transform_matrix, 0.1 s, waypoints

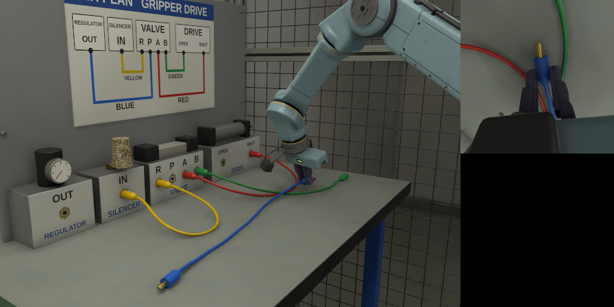R 604 -273 32, -7 -36 -93, -97 24 -2, 15. Base. Camera 140 681 324, 58 -79 -21, -81 -59 0
matrix: -0.234 -0.970 -0.067 0.604 -0.900 0.242 -0.362 -0.273 0.368 -0.024 -0.930 0.032; gripper: 0.015
base: 0.000 0.000 0.000

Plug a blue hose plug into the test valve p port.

matrix: -0.105 -0.994 -0.019 0.602 -0.925 0.105 -0.365 -0.251 0.365 -0.021 -0.931 0.049; gripper: 0.000
base: 0.000 0.001 0.000
